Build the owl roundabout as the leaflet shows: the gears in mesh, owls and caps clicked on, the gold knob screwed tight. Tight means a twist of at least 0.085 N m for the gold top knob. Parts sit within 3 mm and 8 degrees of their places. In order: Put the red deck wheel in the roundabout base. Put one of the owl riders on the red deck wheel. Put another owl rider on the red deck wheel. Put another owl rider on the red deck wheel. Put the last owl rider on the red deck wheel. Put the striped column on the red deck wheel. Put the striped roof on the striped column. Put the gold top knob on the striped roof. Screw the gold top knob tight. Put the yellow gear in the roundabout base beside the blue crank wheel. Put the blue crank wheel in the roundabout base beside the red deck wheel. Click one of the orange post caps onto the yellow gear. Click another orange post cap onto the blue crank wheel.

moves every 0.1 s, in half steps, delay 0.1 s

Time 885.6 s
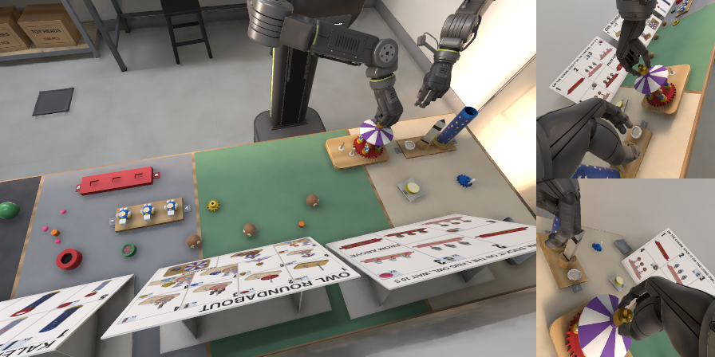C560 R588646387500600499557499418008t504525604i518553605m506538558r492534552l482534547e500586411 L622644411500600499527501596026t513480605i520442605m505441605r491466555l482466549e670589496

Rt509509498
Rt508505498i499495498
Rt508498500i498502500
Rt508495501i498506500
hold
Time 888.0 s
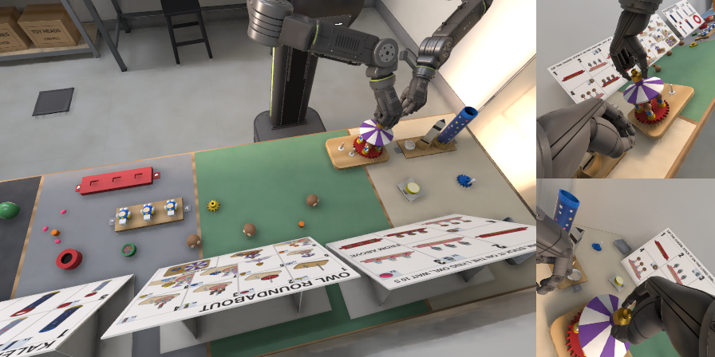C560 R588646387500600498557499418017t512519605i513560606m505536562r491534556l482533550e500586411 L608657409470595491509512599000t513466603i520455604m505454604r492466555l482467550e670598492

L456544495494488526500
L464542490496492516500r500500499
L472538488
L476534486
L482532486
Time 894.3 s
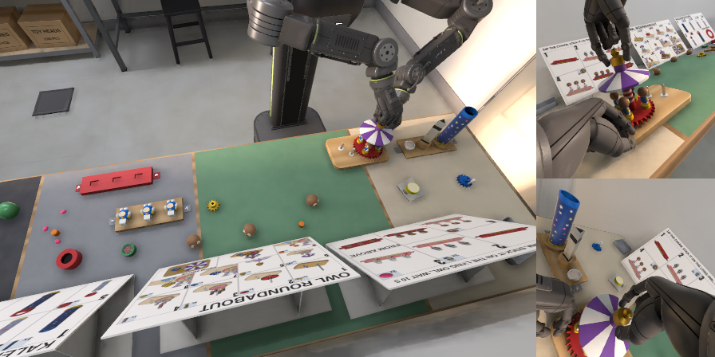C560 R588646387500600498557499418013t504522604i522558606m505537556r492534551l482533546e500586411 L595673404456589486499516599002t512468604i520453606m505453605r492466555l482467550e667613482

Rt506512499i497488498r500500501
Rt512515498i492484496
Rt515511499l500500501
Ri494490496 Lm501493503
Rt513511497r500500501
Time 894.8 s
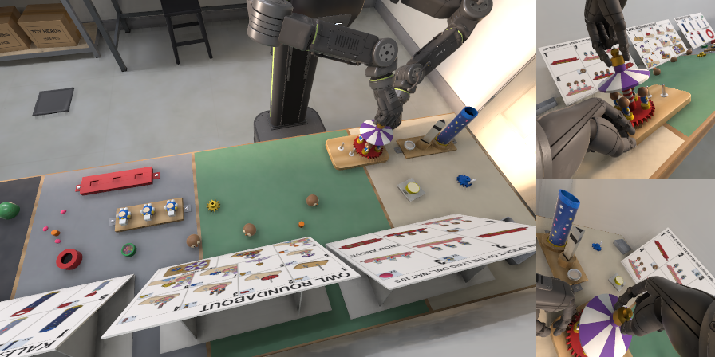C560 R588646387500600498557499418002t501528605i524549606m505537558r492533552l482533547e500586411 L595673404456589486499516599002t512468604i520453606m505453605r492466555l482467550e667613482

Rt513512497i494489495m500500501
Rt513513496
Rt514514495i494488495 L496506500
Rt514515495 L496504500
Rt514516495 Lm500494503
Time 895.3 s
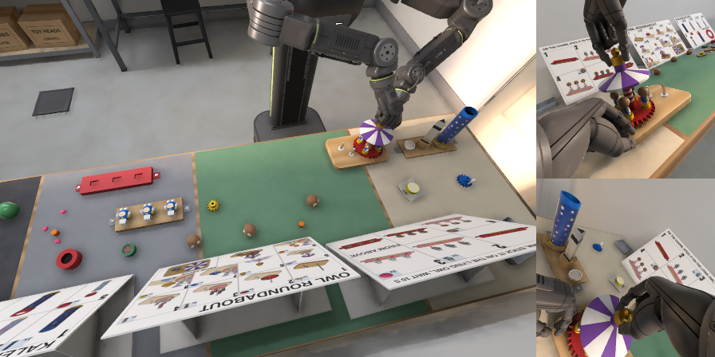C560 R588646388500600499558499418005t504526604i520550606m505537559r492533553l482533548e500586411 L595673404456589486499516599002t512468604i520453606m506453605r492466555l482467550e667613482

Ri497487495 Lm500496503
Rt509499500i495504500
Rt508497500i496506500
Rt501492500i498508500 Lm500499502
Rt498494500i501506500 Lm499500501
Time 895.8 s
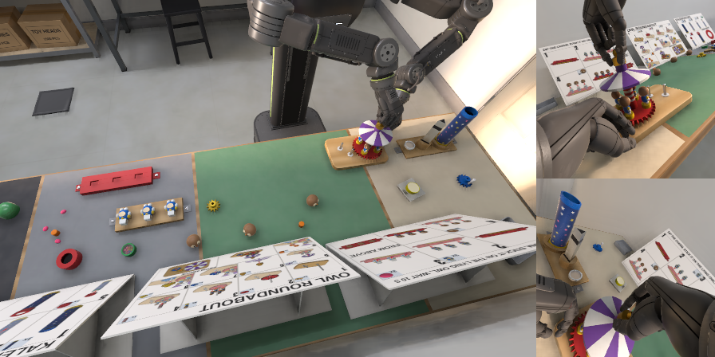C560 R588646388500600499557499418009t514525604i513556606m505537559r492533553l482533548e500586411 L595673404456589485499516599004t512468604i520453606m506450607r492466555l482467550e667613482

Rt492497500i506502500
Rt487503500i512497500 L498504502m499500501
Rt486506500i513494500 Lm500501500
Rt492508500i508493500
Rt501511500i500490499 Lm500502500
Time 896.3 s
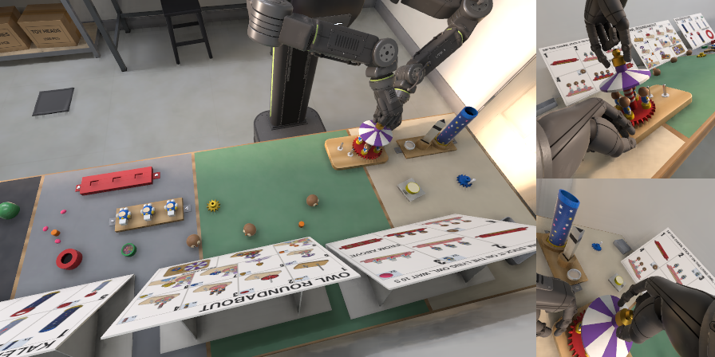C560 R588646387500600498557499418012t502523605i524557606m505537559r492533553l482533548e500586411 L595673404456589485500516599003t512468604i520453606m505451607r492466555l482467550e667613482

Rt509515498i493486496 Lm500502499
Rt512517497i492484495 Lm499503499
Rt513512498i495492497
L498506502m499504499
Rt512512497i496494497
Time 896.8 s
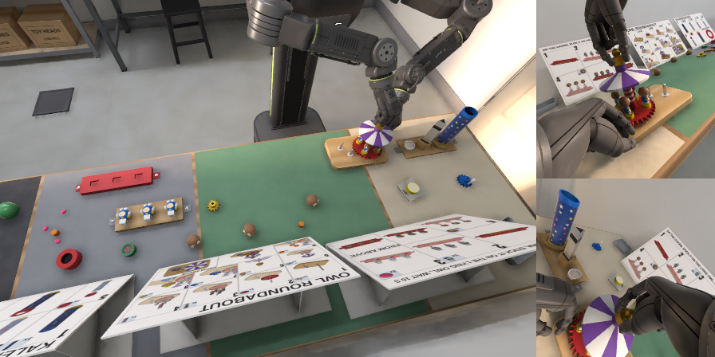C560 R588646388500600499557499418001t504527605i522545604m505537559r492533553l482533548e500586411 L595673404456589485500516599003t512468604i520453606m505451606r492466555l482467550e667613482

Rt512513495i496493496 Lm500505498
Rt512514495i495493496
Rt512514494
Rt508514494 L498504502m499505498
Rt504510495i498494497
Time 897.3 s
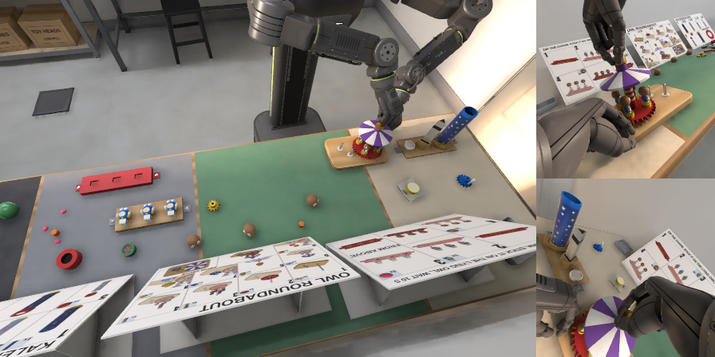C560 R589646388500600499558499418000t516534602i517545603m505537559r492533553l482533548e500586411 L595673404456589485499516599002t512468604i520453606m506453605r492466555l482467550e667614482

hold
Rt497488503i496512503 Lm500503500
Rt497484503i497515503 L498500502m500499501
L498502504m501497501
Rt494492501i504508501 L498504502
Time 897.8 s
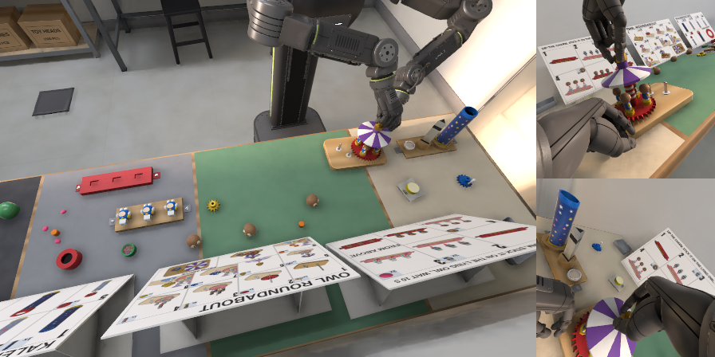C560 R588646387500600498557499418009t515525604i512555606m505537559r492533553l482533548e500586411 L595674404456589486499515599001t512468604i520453606m505456605r492466555l482467550e666614482

Rt488499500i510501500
Rt485505500i514496500 L498504500
Rt489508500i511493500 Lm500498501
Rt497510500i503491499 L498504502
Rt507513499i495487497 Lm500497502
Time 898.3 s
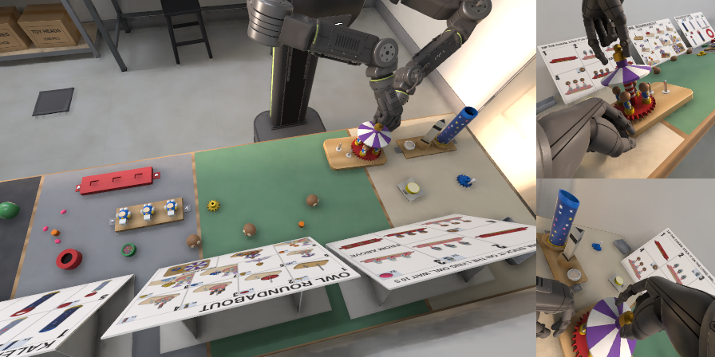C560 R588646387500600498557499418008t499525605i527554606m505537559r492533553l482533548e500586411 L595675404456589486499515599001t512468604i520453606m505455604r492466555l482467550e666614482

Rt512516497i492484495 L498504502
Rt514512498i494490496 L498504500m500496502
Ri497496498
L498504500
Rt503503498i499500500 L498504500m500496502
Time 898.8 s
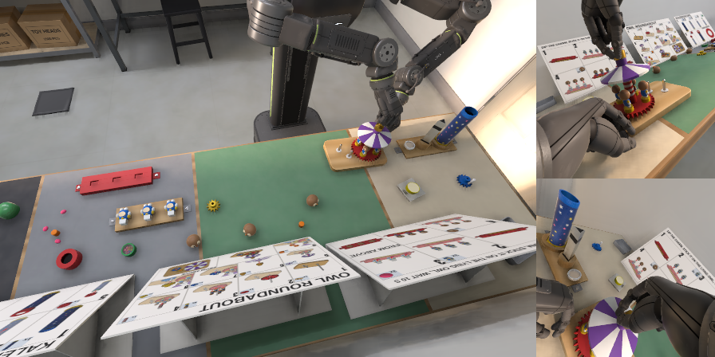C560 R588646387500600499557499418000t512536604i519540602m505537559r492533553l482533548e500586411 L595675404456589486499516599001t512468604i520453606m505455605r492466555l482467550e666615482

Rt504504497
Ri498499499 L498504500
Lm500495502
Rt505504498i498498499 L498504500
Rt505505497i498499499
Rt497489502i499514504 L498506500m500494503
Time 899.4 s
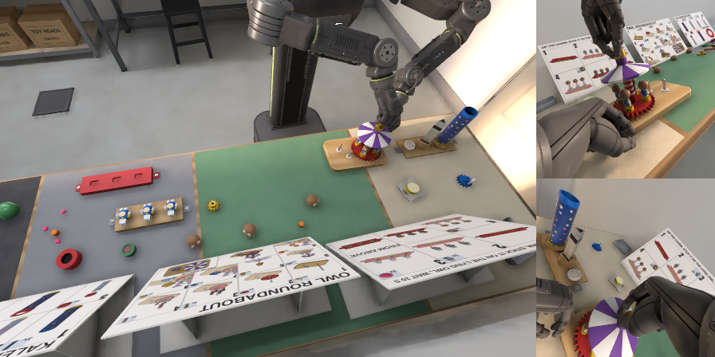C560 R588646387500600498557499418000t512535602i517542602m505537559r492533553l482533548e500586411 L595676404456589486499516599001t512468604i520453606m505455604r492466555l482467550e666615482

Rt497487502i501516504
Rt497486502i502515503
Rt496493500i504507500 Lm500493503
Rt493499500i506501500
Rt490503500i508496500
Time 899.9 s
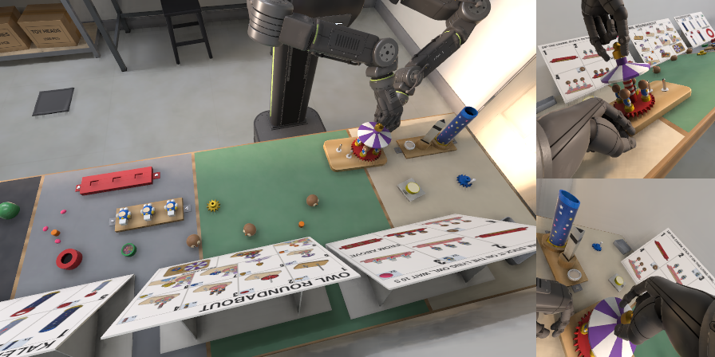C560 R588646387500600498557499418014t506522604i520558606m505537559r492533553l482533548e500586411 L595676404456589485499516599001t512468604i520453606m505455605r492466555l482467550e666615482

Rt491505500i508495500 Lm501492503
Rt497507500i503493500
Rt505511499i497490498
Rt511515498i492485496 Lm501491504
Rt512515497i492486495
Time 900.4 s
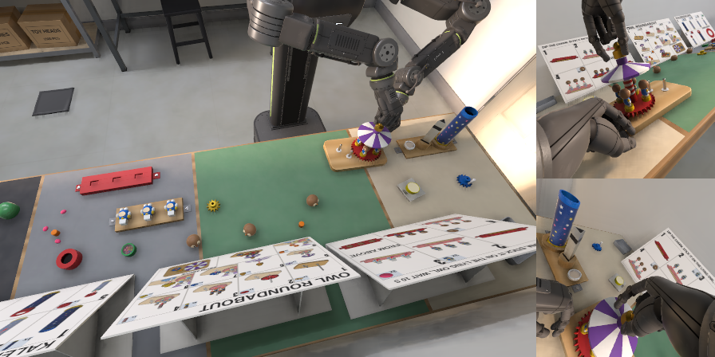C560 R588646387500600498557499418001t501529604i525548605m505537559r492533553l482533548e500586411 L596676404456589485499516599001t512468604i520453606m505455605r492466555l482467550e666615482

Rt511508499i496493498
Ri499499500 L496506498m500492502
Rt504501499
Rt504502498i499500499
Ri498499499 Lm500492503
Rt505503498
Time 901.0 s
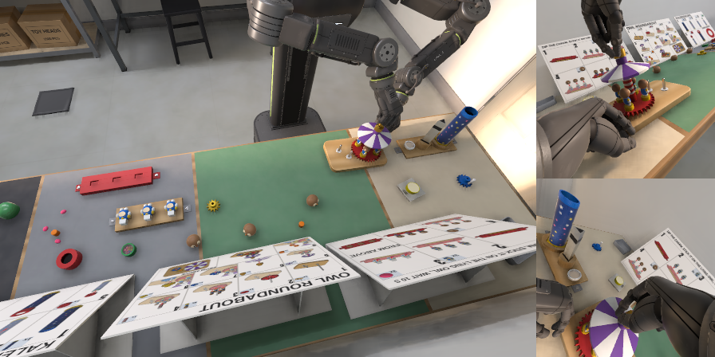C560 R588646387500600498557499418000t511537603i519540602m505537559r492533553l482533548e500586411 L595676404456589485499516599002t512468604i520453606m505454605r492466555l482467550e666615482

Rt505503498i498499499
hold
Ri499499499
Rt501500500i500503501
Rt498490502i501512503
Rt497484502i502517503
Rt498486502i501514503
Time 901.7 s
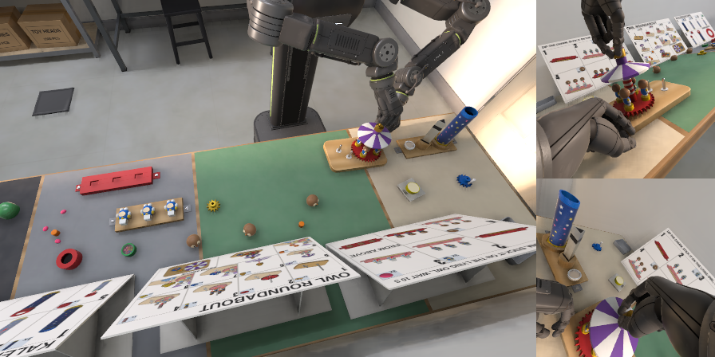C560 R588646387500600498557499418000t509532603i517548604m505537559r492533553l482533548e500586411 L595676404456589485499516599002t512468604i520453606m505454605r492466555l482467550e666615482

Rt501491501i499508501
Rt503496500i496503500
Rt504498500i495502500 Lm500491504
Rt499500500i501500500
Rt501500500i499500500m500500502r500500501l500500501
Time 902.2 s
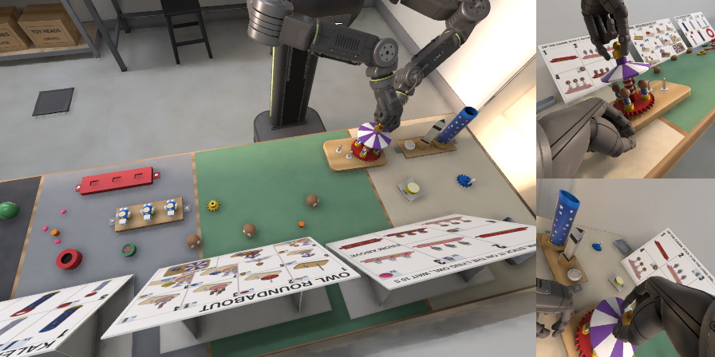C560 R588646387500600498557499418016t510520604i515560606m505537559r492533553l482533548e500586411 L595676404456589485499516599002t512468604i520453606m505454605r492466555l482467550e666615482

Rt502499500i498499499m500499503r500500502
Ri497500500l500500501
Rt502504500i499496500l500500502
Rm500500501
Rt500504500i500495500 Lm501491503
Rt500504500i500495500
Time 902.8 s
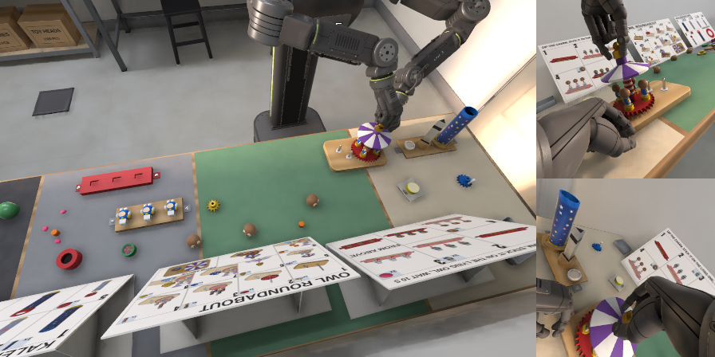C560 R588646387500600498557499418010t513523604i513556605m505536562r492533555l482533550e500586411 L595676404456589485499516599002t512468604i520453606m505454605r492466555l482467550e666615482

Ri500495500
Rt500503500i500495500
Rt500503500i501494500
Rt500504500i501494500
Ri501494500 Lm500491503
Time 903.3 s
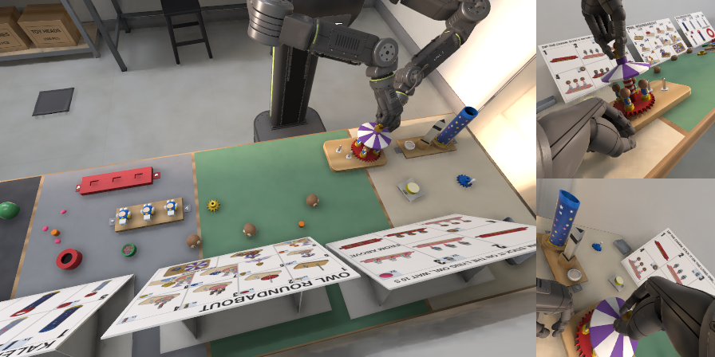C560 R588646387500600498557499418001t513528604i514548606m505536562r492533555l482533550e500586411 L595676404456589485499516599002t512468604i520453606m506454605r492466555l482467550e666615482

Rt499504500i500494499
Rt499504500i500496499
Rt500504500
Rt500504500
Rt500505500
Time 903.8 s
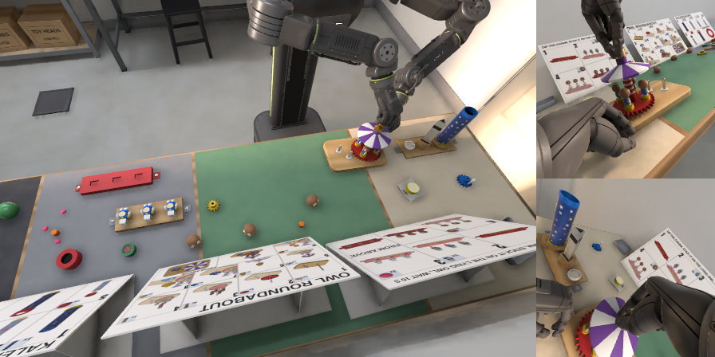C560 R588646387500600498557499418000t512532605i514543605m505536562r492533555l482533550e500586411 L595676404456589485499516599002t512468604i520453606m505454605r492466555l482467550e666615482

Rt501505498i501495498
Rt502518492i503481492m500500498r500501498l501500498
Rt505530482i507469481m500500497r500500497
Rt507537475i509463471
Rt508536476i508463471m500500497r500500498l501500498
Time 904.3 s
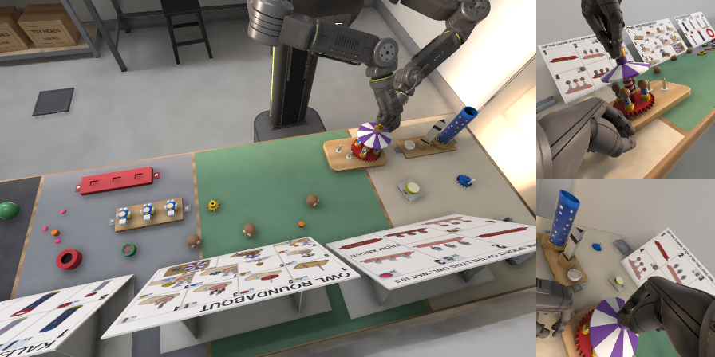C560 R588646387500600498557499418000t509537603i515540604m505536560r492534553l482533549e500586411 L595676404456589485499516599002t512468604i520453606m505454605r492466555l482467550e666615482

Rt510532479i506473477m500500497r500500498
Rt507512494i500499500m500500498r500500498l500500498 Lm500496502
Rt506508497i499502502m500500498r500500498l500500498 Lm500496501
Rt506507497 L496506500m500497501
Rt507517489i503490491m500500498r500501498l500501498 Lm500498501
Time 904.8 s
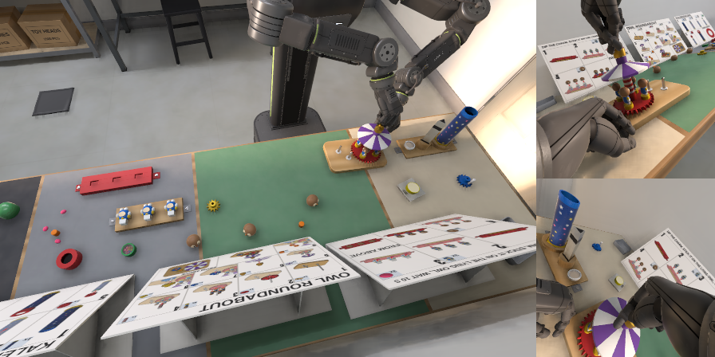C560 R588646387500600498557499418000t510551597i518522595m505540559r492533550l482533546e500586411 L595676404456589485499516599004t512468604i520453606m505450607r492466555l482467550e666615482

Ri503490491 Lm500499501
Rt506515491i502492493
Rt505511494i501495496m500499499r499501499l500501499 Lm500499500
Rt505509495i501496498 Lm500501500
Rt504504498i500501501m500498499 Lm500501500
Rt504497502i499505504m500497500r500500501l500500501 Lm500501500
Rt504498502r500500502 Lm500501499
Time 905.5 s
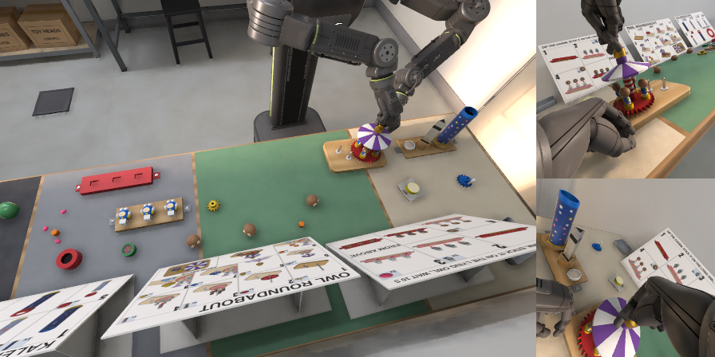C560 R588646387500600498557499418000t510552597i518524597m505542559r491535548l482535544e500586411 L595676404456589485499516599003t512468604i520453606m506451606r492466555l482467550e666616482

Rt504500500i500502501l500499502 Lm500502499
Rt504498501i500502501
Rt504497502i499506504m500498500r500500501 L496504502
Rt505508496i500498498
Rt505504499i500501500m500498499 L498504502m500499501
Rt505499501i501504502 Lm499498501
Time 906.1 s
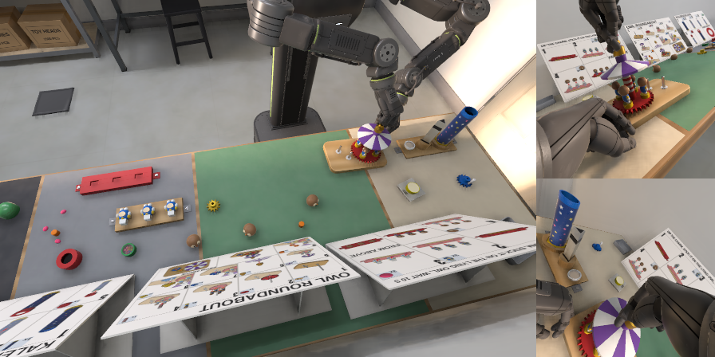C560 R588646387500600498557499418000t509550598i517523596m505540560r492535550l482534546e500586411 L595677404456589486499516599001t512468604i520453606m505454605r492466555l482467550e666616482

Rt504498502i499508506 L498504500
Rt504496502i498510506
Rr500500501l501500501 L496502500
Rt504494503i499507503m500498500 L496502500
Rt505500501i500501501 Lm500498501
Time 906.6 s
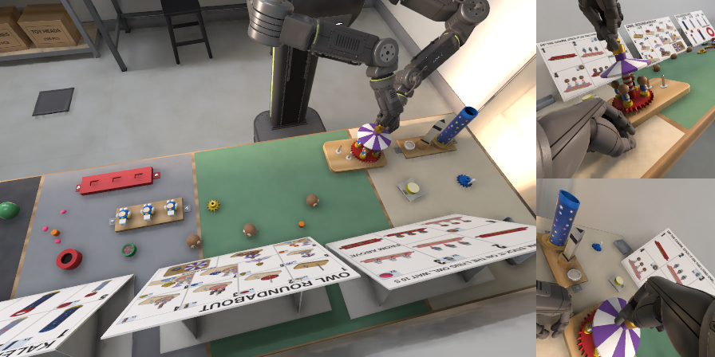C560 R588646387500600498557499418000t509549599i517526598m505539560r492535551l482534546e500586411 L595678404456589486499516599001t512468604i520453606m504454605r492466555l482467550e666616482

Ri499505503m500498499
R496500500500502500500t504489505i497516508m501498500r500500501l500500501 Lm501497501
R496500500500504500500r500499502l500499502
R496500500500508500500m500498501r500499503
R496500500500510500500m500499501l500500502
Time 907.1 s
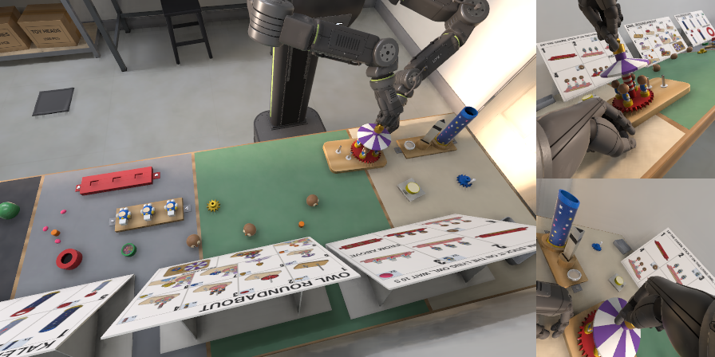C560 R588646387499600499557499418000t507545601i516530600m505538560r492534552l482533548e500586411 L595678404456589486499516599001t512468604i520453606m505454605r492466555l482467550e666616482

R498498502500510500500t511532477i507474475 Lm501496502
R498498502498510500500i507473475m500500497r500500498l501500498
R498498502498510500500t511530478i505480480l501500498
R498498500500512500500t504486506i495522512m500499499
R498500500500512500500t509521484i502491493r500500498l500500498
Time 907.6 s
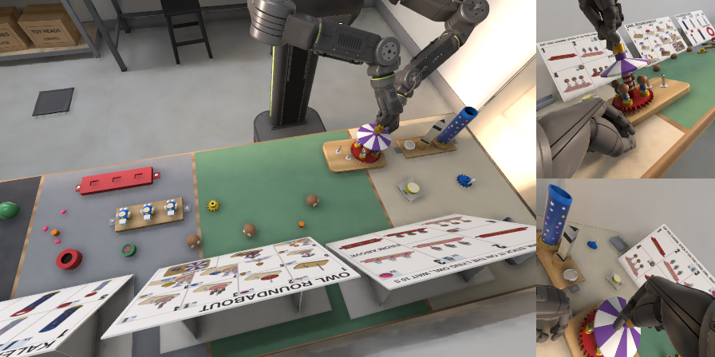C560 R588646387499600498551499414000t508552597i519519592m505540559r492534553l482533548e502585411 L595678404456589486499515599002t512468604i520453606m506454605r492466555l482467550e666616482

R496500500500512500500t505486506i496521511r500501498
R496500500500510500500t504487506m500498500r500501500l500501500
R496498502500510500500t504497503i498508505m500497501l500500501
R498498502500510500500t504489504i497515507r500500502l500500502
R498498502500510498500t504490504m500498499r500500501l500500501
